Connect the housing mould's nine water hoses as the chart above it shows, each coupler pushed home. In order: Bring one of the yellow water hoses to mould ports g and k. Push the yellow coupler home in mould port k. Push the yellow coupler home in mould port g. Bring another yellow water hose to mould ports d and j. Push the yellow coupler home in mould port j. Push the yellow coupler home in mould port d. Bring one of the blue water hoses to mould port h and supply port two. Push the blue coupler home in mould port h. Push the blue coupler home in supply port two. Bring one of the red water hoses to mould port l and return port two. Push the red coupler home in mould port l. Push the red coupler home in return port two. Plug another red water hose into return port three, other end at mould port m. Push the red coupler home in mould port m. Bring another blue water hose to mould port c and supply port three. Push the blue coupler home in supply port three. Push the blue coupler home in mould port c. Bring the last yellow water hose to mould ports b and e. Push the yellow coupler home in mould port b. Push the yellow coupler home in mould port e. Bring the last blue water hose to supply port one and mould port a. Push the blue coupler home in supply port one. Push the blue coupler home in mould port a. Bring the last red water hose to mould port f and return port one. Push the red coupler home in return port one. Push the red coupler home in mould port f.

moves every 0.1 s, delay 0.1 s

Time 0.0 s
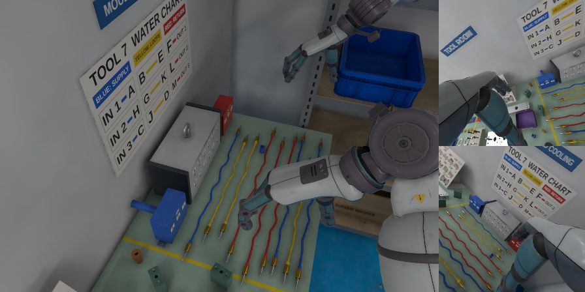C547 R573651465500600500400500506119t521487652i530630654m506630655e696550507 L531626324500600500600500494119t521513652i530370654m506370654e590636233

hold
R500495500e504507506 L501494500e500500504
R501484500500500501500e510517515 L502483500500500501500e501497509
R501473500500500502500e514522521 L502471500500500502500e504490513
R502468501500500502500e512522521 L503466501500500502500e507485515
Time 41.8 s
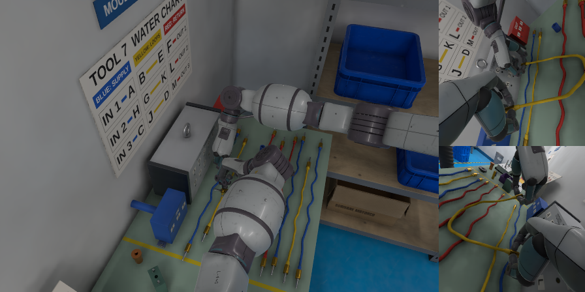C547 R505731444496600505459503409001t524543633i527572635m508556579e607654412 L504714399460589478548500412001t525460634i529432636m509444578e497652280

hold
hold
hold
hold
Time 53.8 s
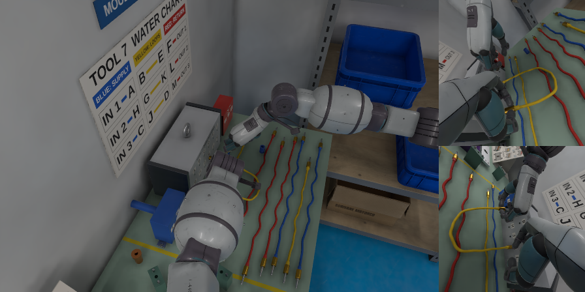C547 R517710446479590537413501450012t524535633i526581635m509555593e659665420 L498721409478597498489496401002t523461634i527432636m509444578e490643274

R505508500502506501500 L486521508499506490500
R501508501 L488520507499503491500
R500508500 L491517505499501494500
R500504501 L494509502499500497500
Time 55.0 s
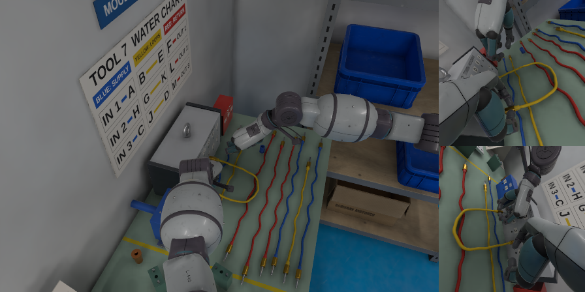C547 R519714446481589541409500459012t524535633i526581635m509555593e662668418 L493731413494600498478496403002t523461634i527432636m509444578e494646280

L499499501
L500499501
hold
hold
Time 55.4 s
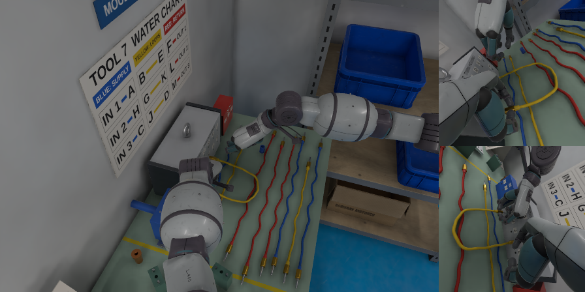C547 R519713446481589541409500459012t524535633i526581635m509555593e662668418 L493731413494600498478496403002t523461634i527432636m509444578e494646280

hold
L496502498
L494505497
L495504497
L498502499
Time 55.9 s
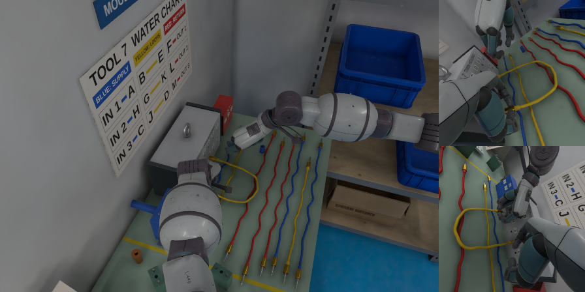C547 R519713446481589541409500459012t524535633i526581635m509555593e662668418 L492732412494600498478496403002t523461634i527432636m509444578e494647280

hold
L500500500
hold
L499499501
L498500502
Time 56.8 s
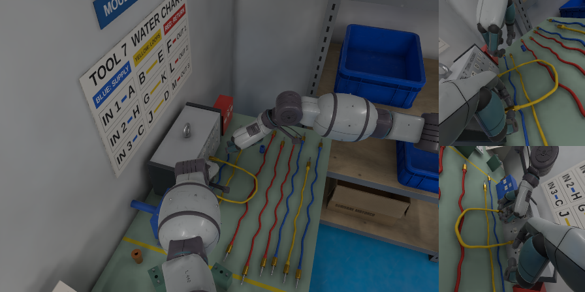C547 R519713446481589541409500459012t524535633i526581635m509555593e662668418 L490732412494600498478496403002t523461634i527432636m509444578e494647280

L495499501
L495499501
L496499501
hold
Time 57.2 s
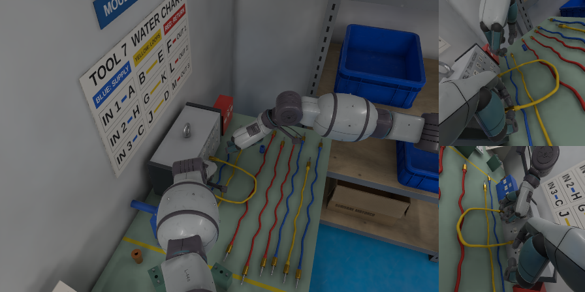C547 R519713446481589541409500459012t524535633i526581635m509555593e662668418 L488732413494600498478496403002t522461634i527432636m509444578e495647281

hold
hold
L498497501502499504500t502489496
L496494503504498509500i503515488e494492494
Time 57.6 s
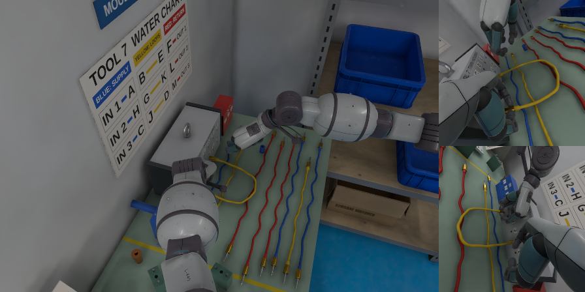C547 R519713446481589541409500459012t524535633i526581635m509555593e662668418 L488732413493600498478496403002t522461634i528432636m509444578e495647281

L494492504505497511500t501490497i503515489e493491493
L494491504505498511500t501493498i502511493e495493494
L498497502504499507500t500497499i500504498e497498495
L499499501502501503500t500501500i499499500
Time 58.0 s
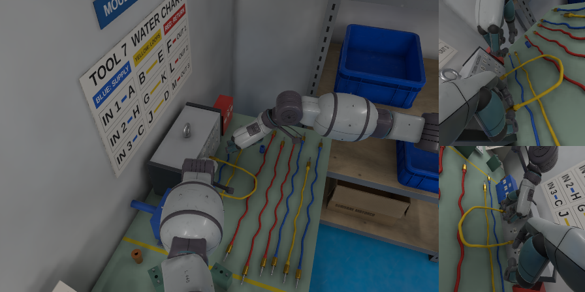C547 R519713446481589541409500459012t524535633i526581635m509555593e662668418 L486729414479598503481499402002t523461634i529432636m509444578e493644279

L501501499501502501500
L503501498500503501500t500501500i499499500
L507502496500505501500i499498500
L510501496500507502500t500503500i499497500
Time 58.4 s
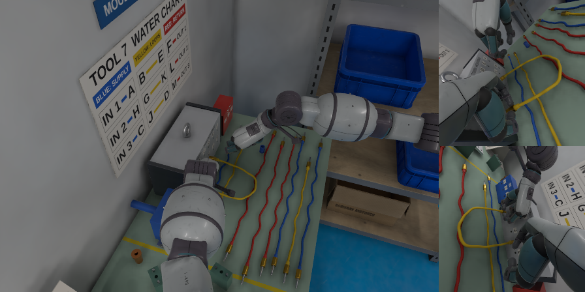C547 R519713446481589541409500459012t524535633i526581635m509555593e662668418 L487729414477597505477500403005t523463634i528430636m509444578e492644278

L511500495501508502500t501506499i499491499m500501504
L510500495501507502500t501505499i499490499m500502508
L506501496500505501500t501501499i499493499m500502509
L503501499500502500500t501498500m500501509
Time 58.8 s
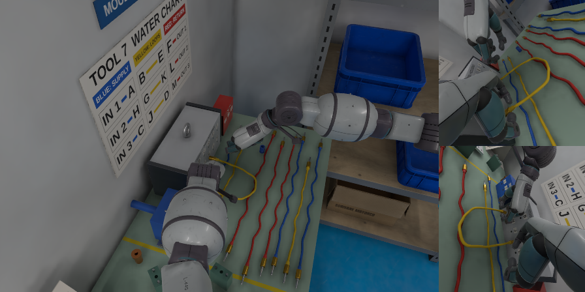C547 R519713446481589541409500459012t524535633i526581635m509555593e662668418 L491729412475596508468500405014t523468633i526421635m509446584e491644276

Lt501496500m500500506
Lt500499500i500501501m500499505
Lt500496500i500504501
Lt500496500i501505500
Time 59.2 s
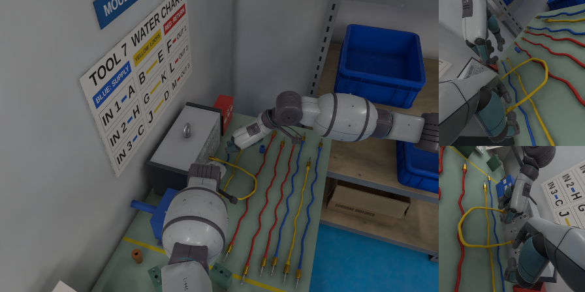C547 R519713446481589541409500459012t524535633i526581635m509555593e662668418 L491730412475597509467500405011t524465633i526420635m509446592e491644275

Lt500496500i501506500
Lt500497500i501506500
Lt500497500i500505500
Lt500497500i500505500
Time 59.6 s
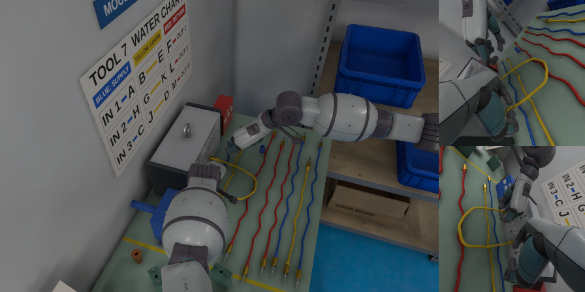C547 R519713446481589541409500459012t524535633i526581635m509555593e662668418 L491730412475597509468500405003t524460634i527428636m509445593e491644275

Lt500496500i501505500
Lt500496500i501505500
Lt500499499i500502499
Lt501496497i501504497m500500497
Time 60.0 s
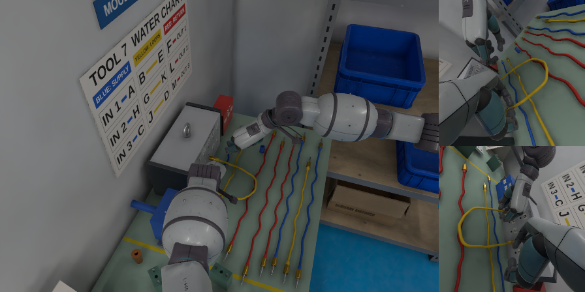C547 R519713446481589541409500459012t524535633i526581635m509555593e662668418 L491729412475597509468500405000t524458634i528432636m509445593e491644275

Lt501490495i502510494m500501496
Lt501488495i502511494
L500500500m500500496
L498500500t501489495m500500496
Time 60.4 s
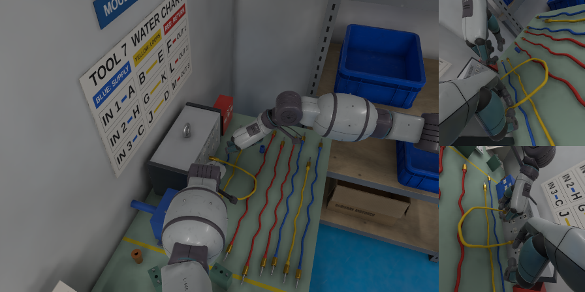C547 R519713446481589541409500459012t524535633i526581635m509555593e662668418 L491730412476597509468500405000t524457634i527433636m509446589e491644275

R500500500 L494500501t501492496i502508496m500500496
L490501503t501493497i501507497m500500496
L487500504t500492497i501507496m500500496
L487500504t500491496i501508495m500500496
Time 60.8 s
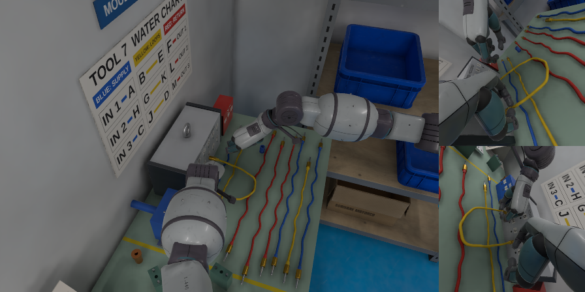C547 R519713446481589541409500459012t524535633i526581635m509555593e662668418 L490730413476597509467500405000t525457633i527433636m509446583e492644276

L485500504t500490496i502509495m500500496
L483500505t500489495i502510494m500499497
L481500505
L482499505m500499499
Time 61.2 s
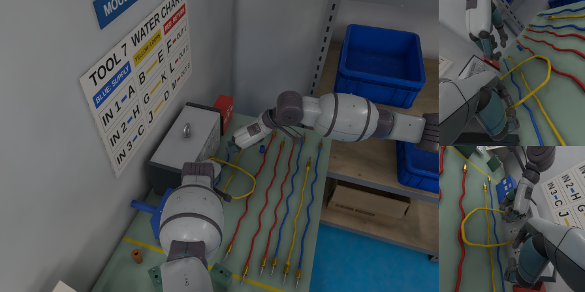C547 R519713446481589542409500459012t524535633i526581635m509555593e662668418 L487730414476597509467500405000t527457633i528433636m509445579e492644278

L486499503
hold
L486499503
hold
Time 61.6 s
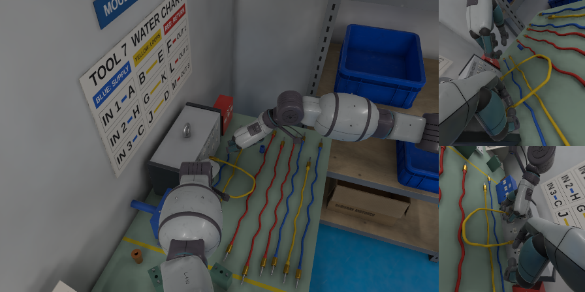C547 R519712446481589542409500459012t524535633i526581635m509555593e662668418 L486730415476597509467500406000t527457633i528433635m509445579e492644279

hold
L490499501t499485494i503513493
L495499500t499484493i503514492
L499499498
L502499497e497496497
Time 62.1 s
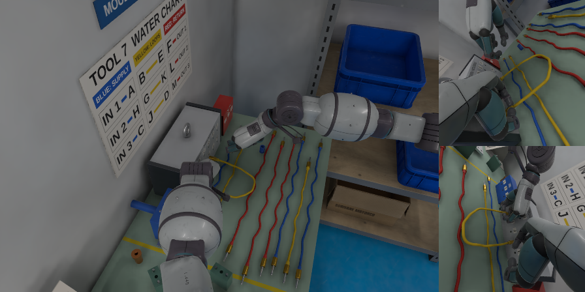C547 R519713446481589542409500459012t524535633i526581635m509555593e662668418 L486729415475597509467500406000t527457633i527433636m509445579e492644278

L502500497t499490495i502508494m500500503
L502500499t499501499i500496497m500500507
Lt499508502i499487499m500501513
Lt499510502i498487500
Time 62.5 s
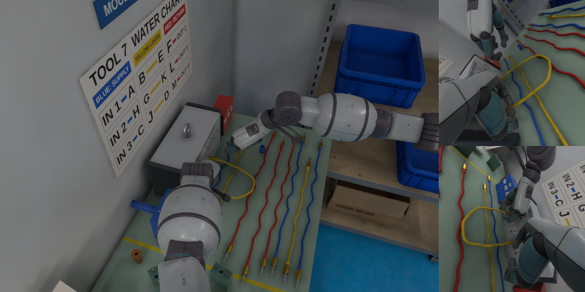C547 R519714446481589541409500459012t524535633i526581635m509555593e662668418 L487730414476597509468500405000t525457633i527430634m509445584e491643277

Lt499509500i498490501m500500507
Lt499503499
Lt500500499
hold
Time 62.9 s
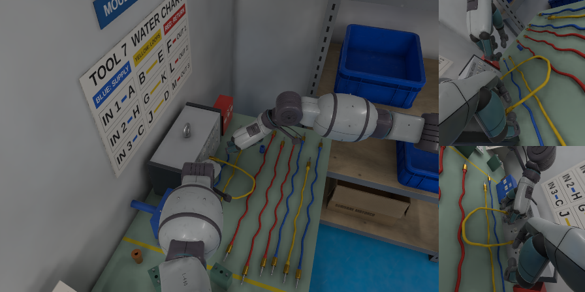C547 R519714446481589541409500459012t524535633i526581635m509555593e662668418 L487730414476597509468500405014t524466634i526418635m509445593e491643277

Li500501500
L501497499
L505489498500498501500
L509479496500496502500
R501497501500501500500 L515466494501492503500
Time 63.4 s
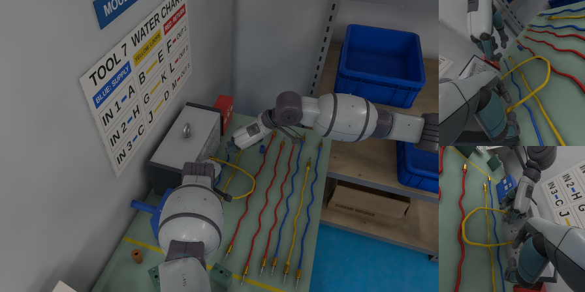C547 R519714446481589541409500459012t524535633i526581635m509555593e662668418 L488728413475597508468500405013t524465633i526419635m509445593e491643277

R502493503500502500500t500498500i500502500 L519459489501489503500t500502500i500498500
R504485507499504500500t500494500i499506500 L521455485501485503500t500505500i499494500
R505478511498506500500t500491501i499509500 L521459483500482501500t500509500i499491500
R506479515497508500500t500490502i499510502 L516470481500480500500t499510502i498490502
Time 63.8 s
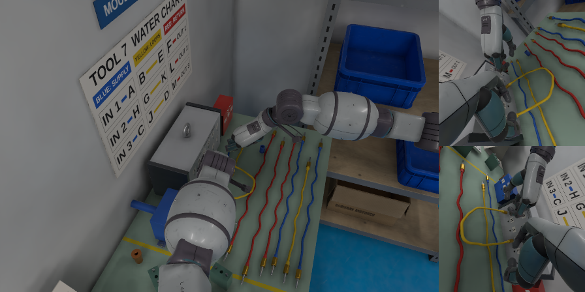C547 R520711448483589541408500462015t524533633i526584635m509555593e663667419 L494713409470595506482500402016t524467633i526417635m509445593e488640270

R506484516497508500500t497489508i498509507 L510482479500480500500t496511508i497489508e498503490
R505491517497508499500t498491509i497508509 L503491479500480500500i498494507
R504494517497508499500 L500495481500480499500t498504506i499495507
R504497517497509500500i499502503 L498498483499480499500t499502503i499498503
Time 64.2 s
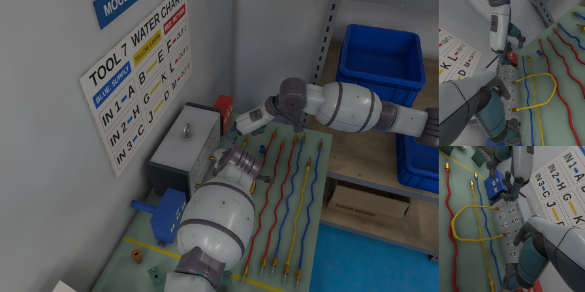C547 R522704454487591539404499472035t522520640i523596642m509555593e663665420 L499704401470595498510502401035t521480640i523403642m509445593e487641265

R504499517498509500500 L497500484499480500500
R505500517498508500500 L496501484499480500500
R505499518497508500500 L495501484499480500500t502501501
R506500518497508500500 L495502484499480500500t502501500e504506502
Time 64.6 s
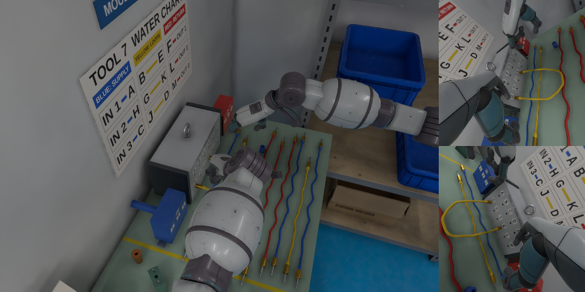C547 R524704461492593537401498483038t522518643i522598645m509555593e662665421 L498703394473596491538502407038t521481643i522401645m509445593e488645264

R506502517498508499500 L497504484499480500500e504506503
R506505517498508499500 L496507484500480499500e505508503
R506508518497509500500 L496512483499480499500
R506511518497509500500 L495516483499480500500
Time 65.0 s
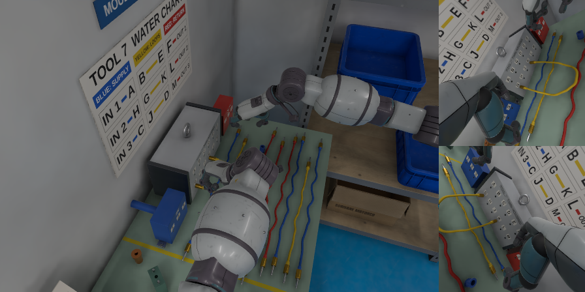C547 R527705468497594533400499495038t522518643i522598645m509555593e661664421 L496704387478596484562501421039t522482643i522401645m509445593e490648264

R506514517498509500500 L495518483499480500500
R505518516498508499500 L496521483499480500500
R505520516498508499500 L497524483499480500500
R504520516498508500500 L497524484500481500500e510515503
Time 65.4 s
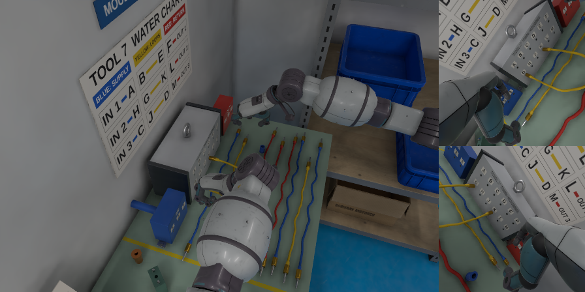C547 R529711475501596529400499507038t522518643i522598645m509555593e660666420 L495711380484597479581501442039t522482643i522401645m509445593e493655264

R505520515498507500500 L496523485500482500500
R504517512498506500500 L497517488499486500500
R503512508499504500500 L499512492499490500500
R501506504 L499505496
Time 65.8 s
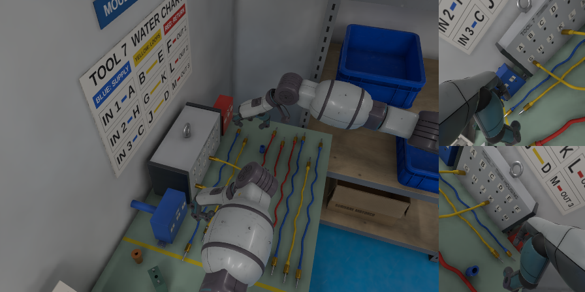C547 R531718480504597526401500517038t522518643i522598645m509555593e658668418 L494720373491597476593500464039t522482643i522401645m509445593e497661264

R501503501
hold
hold
hold
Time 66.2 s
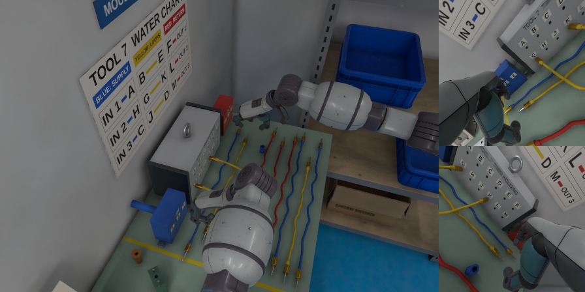C547 R532720481505597525402500519038t522518643i522598645m509555593e658668418 L493721372491597475595500467039t522482643i522401645m509445593e498662264

hold
R499507498496500501500 L501507502504500498500
R499514495492501502500 L502514504508500497500
R499522492488501502500 L503522504511501495500
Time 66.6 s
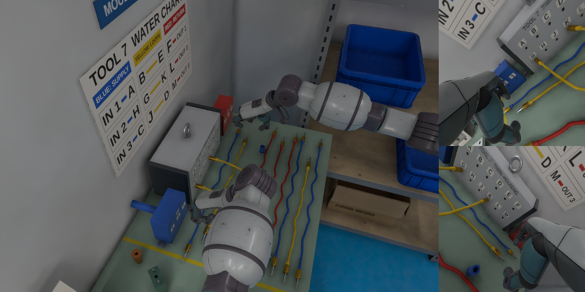C547 R531722481504597522402500519038t522518643i522598645m509555593e658668418 L494722373493597478595500467039t522482643i522401645m509445593e498662263

R499524492487500503500 L503524505513501495500e504512479
R500525495488500503500 L502525504512501496500
R500526497491500502500 L501524503510501497500
R500522498493500501500 L501521502507501498500
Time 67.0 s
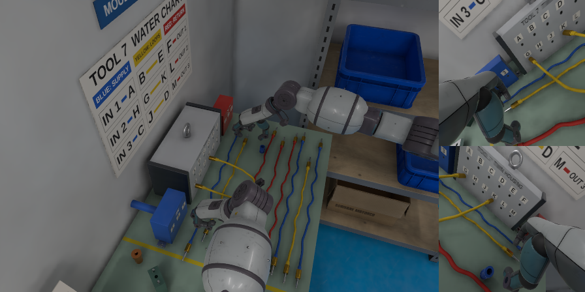C547 R531733477501600504402500519038t522518643i522598645m509555593e654671415 L495733376499600495594499466039t522482643i522401645m509445593e501668255

R500518499495500501500t501502497i501499497 L500518501505500498500t501498497i501502497
R501512500t502505492i502495492 L500512501503500499500t502495492i502505492
R501508500t502505492i502495492 L500508500t502495492i502505492
R501505500t501504493i501496493 L500506500t501495494i501504494
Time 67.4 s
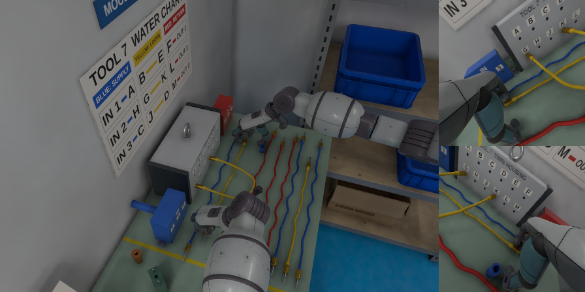C547 R531738477500600500402500519032t523522638i524594639m509555593e652673414 L495738376500600499594499466033t524479638i524406639m509445593e502670253

R500506500t501504497i501496497 L500506500t500496497i501504497
R500505500i500496499 L500505500i501504499
R500503500i501495500 L500503500t500498499i501504499
R501502501t500502499i501495500 L500503500t500498500i500505501
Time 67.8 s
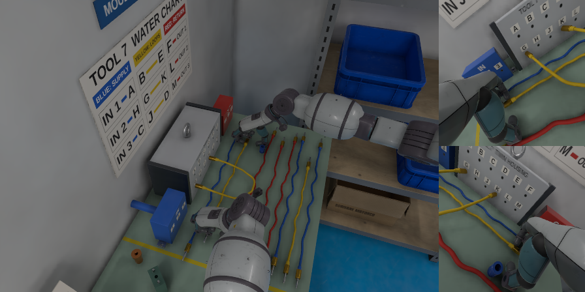C547 R531740477500600500402500519026t524526634i525589635m509555593e651673414 L495740376500600500594500466026t524474633i525410635m509445593e503671253

R501503500i501495500 L500503500t500497500i500505500
R501503501t499505500i500495501 L500503500500500500500t500495500i500504501
Rt500504500i500496500 Li500504501
Rt500504501i500496501 L500502500t500497500i500504501
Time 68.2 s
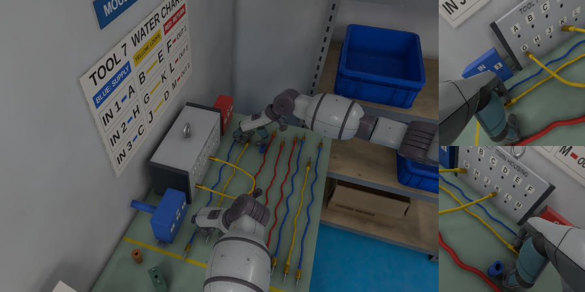C547 R531740477499600500402499519019t524529633i526584635m509555593e651673413 L495740377500600500594500466020t524470633i525415635m509445593e503671253

R500503500t500503500i500496501 Lt500498500i500504501
Rt500503500i500496501 Lt500498500i501504501
Rt500503500i500496501 Lt500497500i501504501
R501503501t500503500i500496501 Lt500497500i501504501
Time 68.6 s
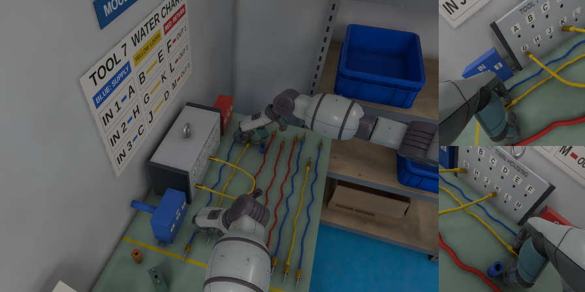C547 R531740477499600500402499519013t524533633i526580635m509555593e651673413 L495740376500600500594500466014t524467633i526419635m509445593e503671253

Rt500504500i500496501 L501502501t500497500i500504501
Ri501496501 Lt500497500i500504501
Rt500504500i501496501 Lt500497500i500504501
Rt500503500i500496501 L500502500t500497500i500504501
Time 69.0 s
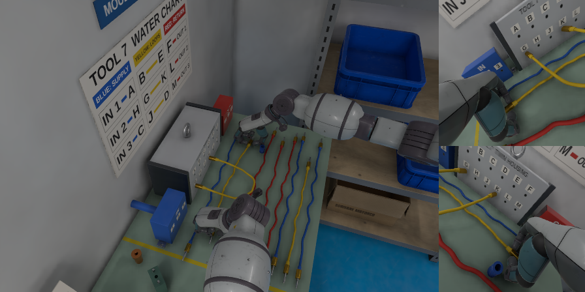C547 R531740477499600500402499519007t524537633i527575635m509555593e651673413 L495740377500600500594500466009t524464633i527424635m509445593e503671253

Rt500504500i500499501 L500501499t500497500i500504501
Rt500501499i500499499 L500502499t500496500i501504501
Rt501504498i501496498m500500496 Lt500500499i500499500
Rt501505497i501494497 Lt500498498i500502499m500500499
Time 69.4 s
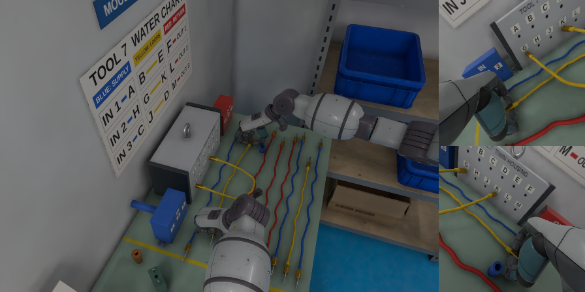C547 R531740477500600500402500519004t524539633i527574635m509555593e651673413 L495740376500600500594500466004t524461634i527428635m509445593e503671253

Rm500500496 Lt501495497i501504497m500501496
Rt501507498i501493498m500500496 L500502500t501493497i501506497
R500501500m500500496 Li501506498m500500496
R500499500m500500496 L500499500t501494498i501506498m500500496e498496501
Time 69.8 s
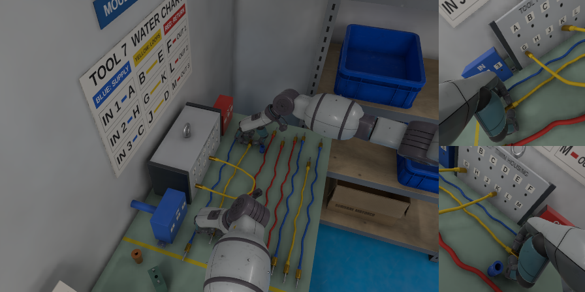C547 R531741477500600500402500519003t524540632i527572634m509555587e651673413 L495741376500600500594500466002t524460632i527428634m509446589e503672253

R500497500m500500496 L500497500m500500496e497496501
R500494500 L500493500t501493498i501506498m500500496e497496501
R500491500t501507497m500500496 L501490500i501507498m500500496e497497500
R499488500 L501487500e497496500
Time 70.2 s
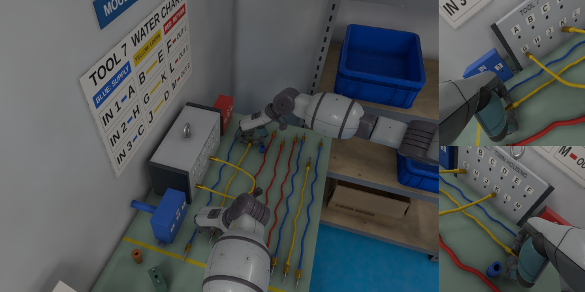C547 R531739477500600500402500519003t524540633i527571635m509555582e652673414 L495739376500600500594500466002t524460633i527429634m509446584e502670253

R500488500 L501487500m500500496e497496500
R500493499m500501498 L500493499
hold
L500501500m500498498
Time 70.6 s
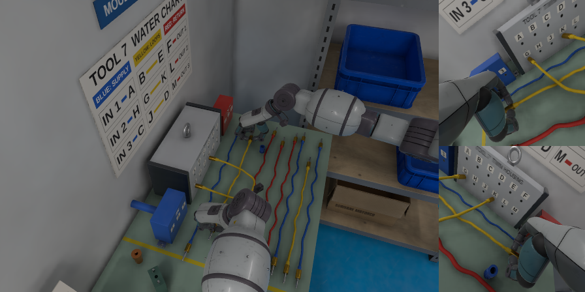C547 R531735477500600500402500519003t524540633i527571635m509555579e652672415 L495734376500600500594500466002t524460633i527429635m509446580e501669253

hold
hold
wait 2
R501502499 L501501499
hold
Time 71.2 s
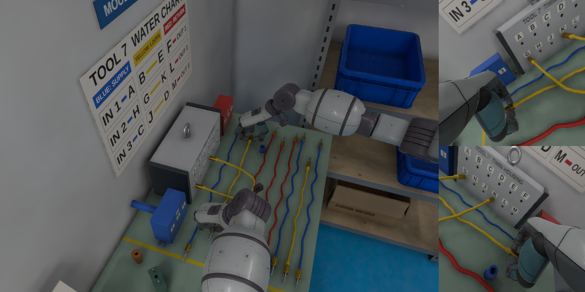C547 R531735477500600500402500519003t524540633i527571635m509556578e652672415 L495734376500600500594500466003t524460633i527429635m509444578e501669253

hold
R500501500 L500501500
hold
hold
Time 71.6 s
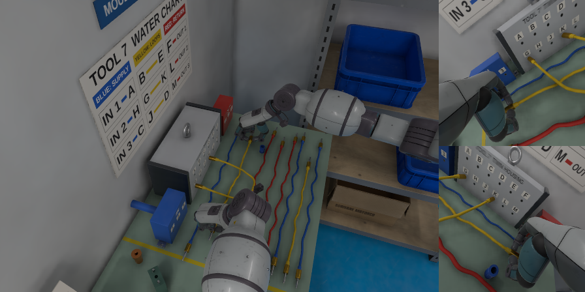C547 R531735477500600500402500519003t523540633i527571635m509556578e653672415 L495735376500600500594500466003t524460633i527429635m509444578e501669253

hold
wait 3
R499491496502500499500t502509497i501492497 L501490502498500501500t502491497i501508496
R499481492504500499500t503513495i502488494m500500501 L504479504496500501500t503487494i502512493m500501501
R507473488505500499500t503514494 L513471504495500502500t503486494i503513493
